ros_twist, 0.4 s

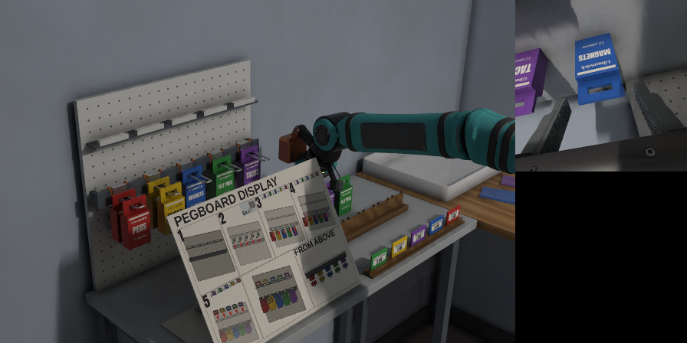R 804 62 937, 49 7 -87, -15 99 0, 72. Camera -416 1041 1672, 75 -53 -40, -57 -82 0

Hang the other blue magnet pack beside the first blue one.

twist: {linear: {x: 0.012, y: 0.003, z: -0.022}, angular: {x: 0.00, y: 0.00, z: 0.00}}
gripper: {position: 0.072}
